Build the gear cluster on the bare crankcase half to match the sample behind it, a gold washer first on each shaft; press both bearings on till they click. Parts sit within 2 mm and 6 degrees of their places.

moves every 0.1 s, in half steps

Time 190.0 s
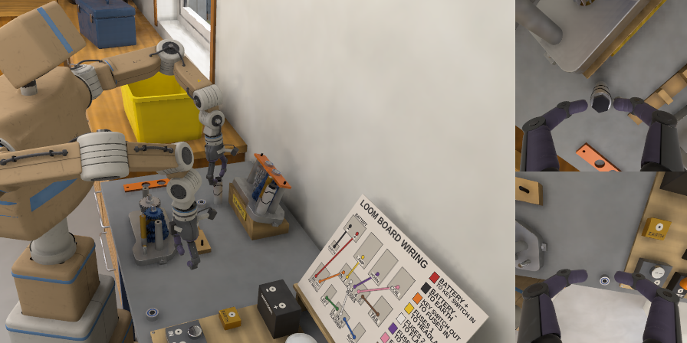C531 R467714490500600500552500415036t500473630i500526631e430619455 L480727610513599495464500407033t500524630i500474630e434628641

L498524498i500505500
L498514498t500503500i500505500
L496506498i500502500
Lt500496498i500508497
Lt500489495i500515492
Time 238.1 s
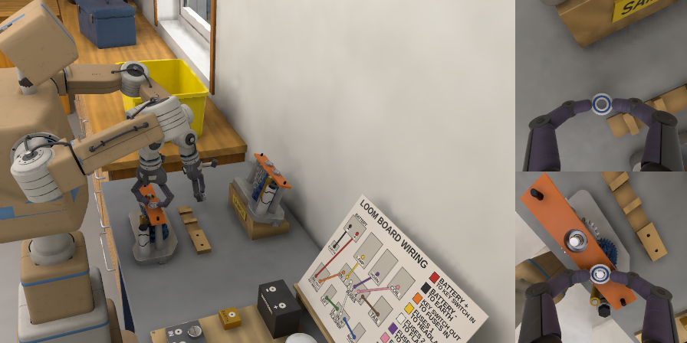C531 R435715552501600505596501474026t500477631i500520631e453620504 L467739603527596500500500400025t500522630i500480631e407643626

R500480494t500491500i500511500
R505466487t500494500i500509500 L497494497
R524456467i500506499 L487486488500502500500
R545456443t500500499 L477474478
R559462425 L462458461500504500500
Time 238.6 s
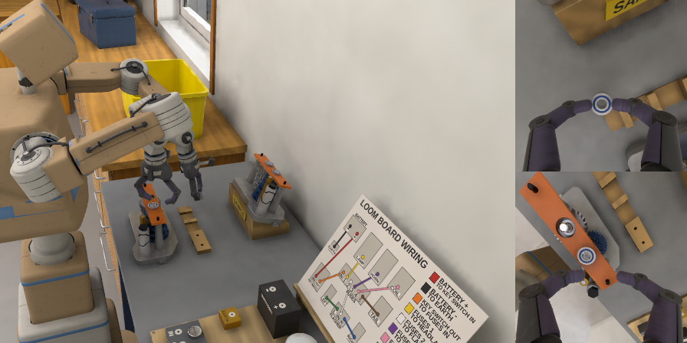C531 R442706544501600506596501474042t500470630i500529631e456614496 L464735601527596500499500400025t500522630i500480631e406642627

R565472416 L450446447500504500500
R565482416498498499500 L442440442500506500500t500492497i500512494
R565486416 L438440440502506501500t500491496i500515493
R566492417498500499500 L434438439501506503500t500489495i500517491
R564500418 L437440437499506502500t500488493i500519489
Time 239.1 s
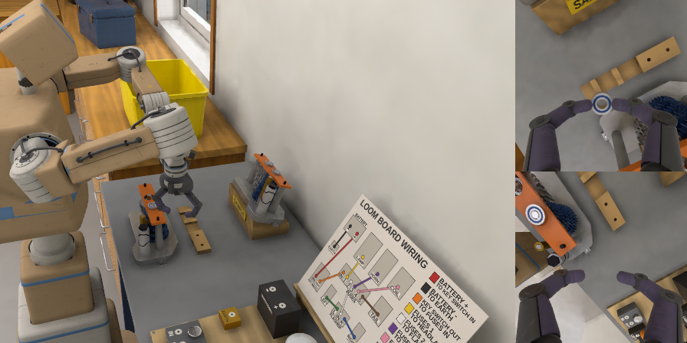C531 R459703523501600505597501474042t500470630i500529630e461612472 L449721585528596498494500400025t500522630i500480630e406632628

R557512430 L436440435499506502500t500486492i500521488e505456476
R544520446 L436442435501506503500i500522487e507452466
R524524469 L435446437501506503500t500484491i500523487
R508522486 L436452439500506500500e506452455
L445468449500506500500e503454456
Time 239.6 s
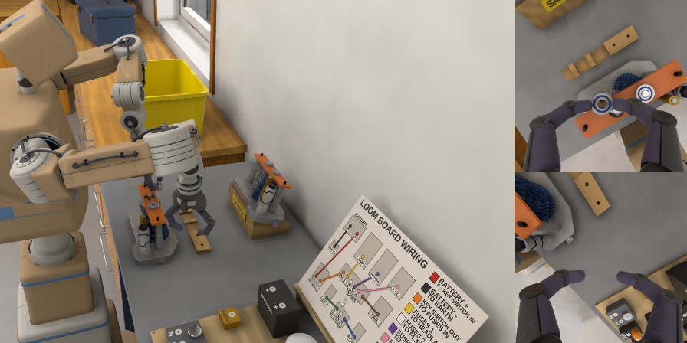C531 R467709513501600505597501474042t500470630i500529630e463615460 L434708569528596497488500401025t500522630i500480630e407620620

R497502503 L456484460e503470460
L473502476e505496476
L487510490499502502500t500487493i500518491
L494510500t500491495i500513494
Lt500492496i500511495
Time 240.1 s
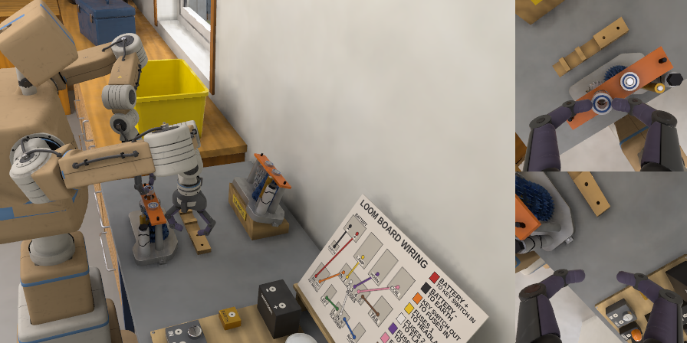C531 R467709513501600505597500474042t500470630i500529630e463616461 L430709565527596496486500401025t500522630i500480631e408617614

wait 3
L497498501
R497496503 L497498503
hold
L497498503
R495498502
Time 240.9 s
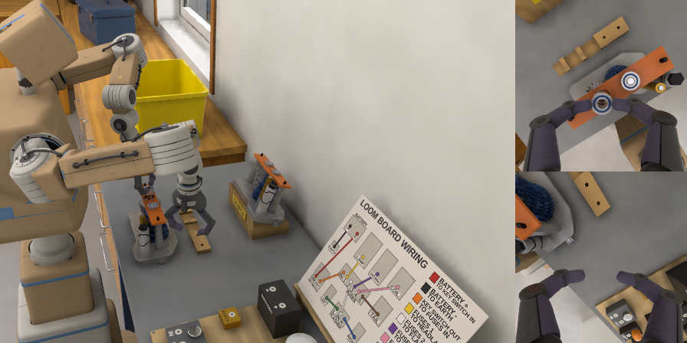C531 R467709513501600505597500474042t500470630i500529630e463616461 L430709565527596496486500401025t500522631i500480631e408618614

hold
hold
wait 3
L497502501497500501500
L497508501493500501500
L497514501
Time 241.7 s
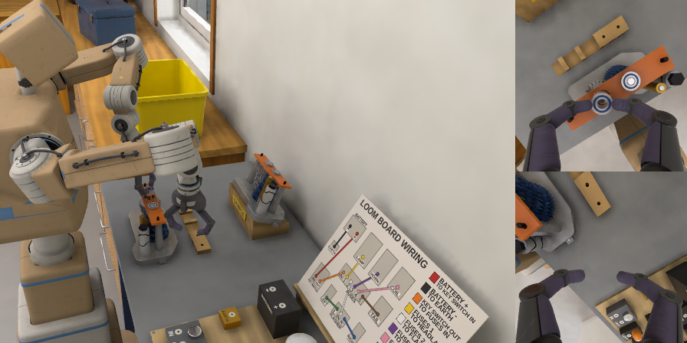C531 R467709513501600505597500474042t500470630i500529630e463616461 L430710565526596495486498401025t500522631i500480631e408619616

L497516501
L497516501
L497514501
L497512501
L497510501
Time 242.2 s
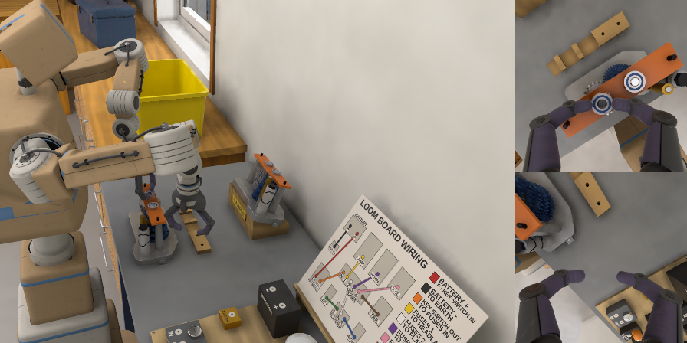C531 R467709513501600505597500474042t500470630i500529630e463616461 L430714565526596493486497401025t500522631i500481631e409622616

L497508501
L497504501
Lt500490494i500513494
L497502501t500488494i500516493
Lt500487493i500518491
Lt500486492i500520490
Lt500484491i500522488
Li500523488
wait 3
L497500501499502502500
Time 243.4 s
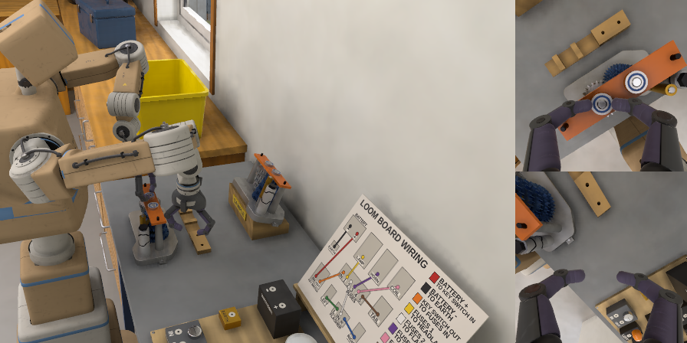C531 R467709513501600505597500474042t500470630i500529630e463616461 L430716565526596493486497401025t500522630i500480630e409624616

L497498503
hold
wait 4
L497498501t500491496i500512495
L497496501t500499500i500501500
L497494501t500502500i500498500
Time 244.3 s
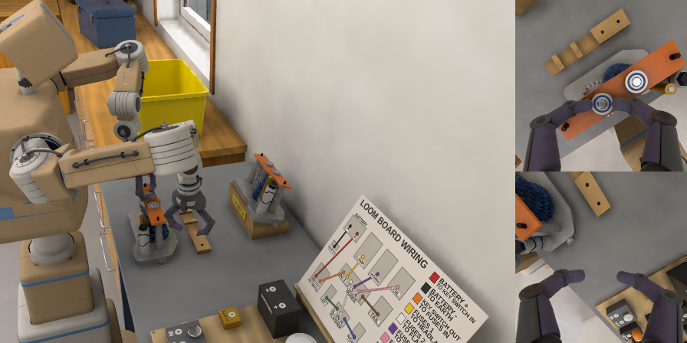C531 R467709513501600505597500474042t500470630i500529630e463616461 L430715565525597493485497401025t500523631i500481631e409623617

L497490503t500505500i500496500
L496480505t500510501i500489500
L495466513t500506500i500491500
L494458541
L491456570t500499499
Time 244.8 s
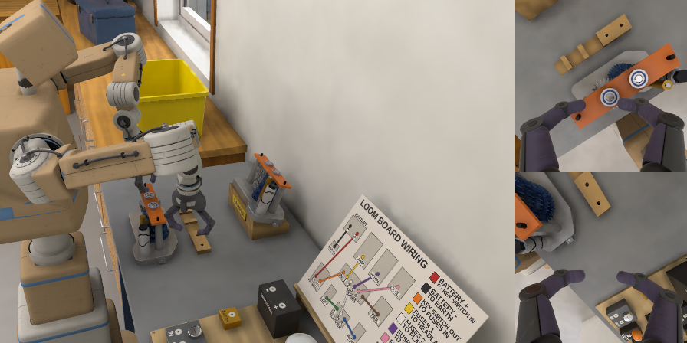C531 R467709513501600505597500474042t500470630i500529630e463616461 L429709571525596493485497401043t500530631i500471631e406619621

L488464592502500501500t500499499
R497496501 L488470603
L489480606503498499500
L488486608504498500500e431498584
L489494606e428502574
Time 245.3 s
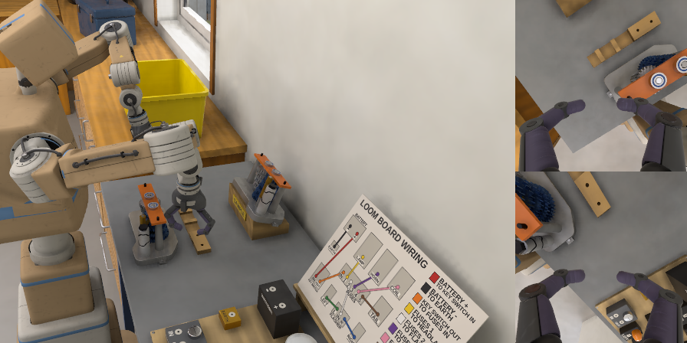C531 R467709513501600505597500474042t500470630i500529630e463616461 L427703597526596495486498401042t500530630i500470631e391616644

L490500604e427508567
L490512587e442522552
L491520570503500499500i500501500
L493524538
L496522516
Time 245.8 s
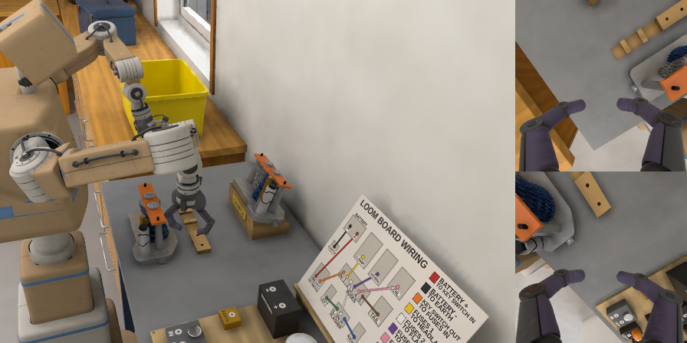C531 R467709514501600505597500474042t500470630i500529630e463616461 L425707615526596495486499401042t500530630i500471631e377620656

hold
L499502497
hold
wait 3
L499498497
L500496496
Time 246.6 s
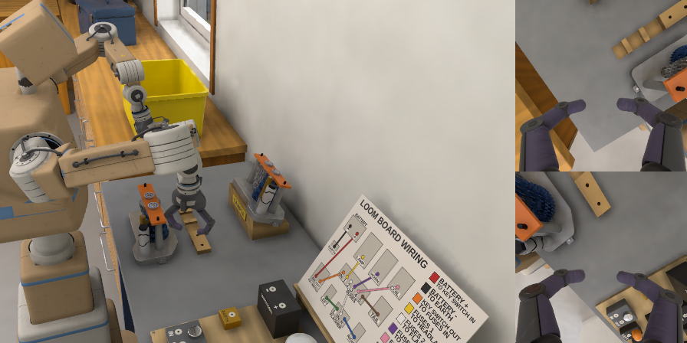C531 R467709514501600505597500474042t500470630i500529630e463616461 L425709615526596496486500401042t500530630i500471631e377622657

hold
hold
hold
hold
hold
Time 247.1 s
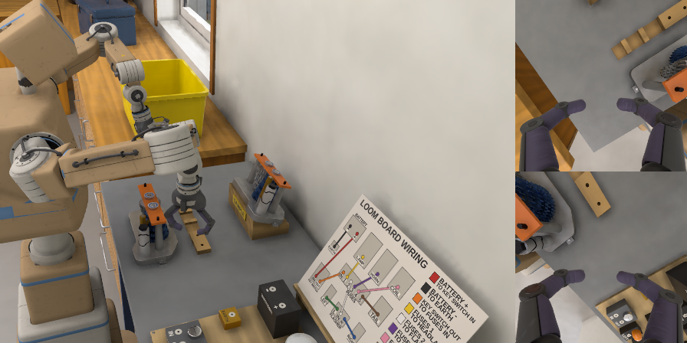C531 R467709513501600505597500474042t500470630i500529630e463616461 L426709614526596496486500401042t500530630i500471631e377621656

hold
hold
hold
hold
hold
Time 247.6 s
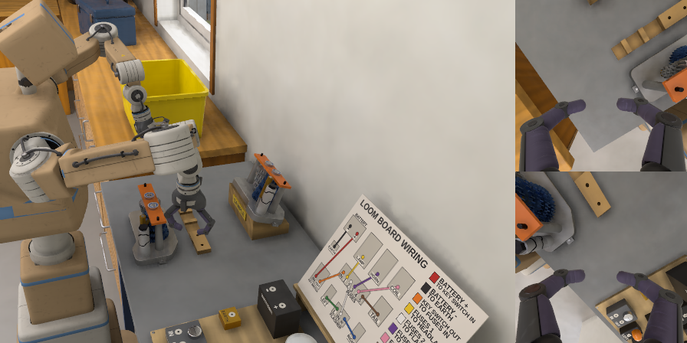C531 R467709513501600505597500474042t500470630i500529630e463616461 L426709614526596496486500401042t500530630i500471631e377621656

done
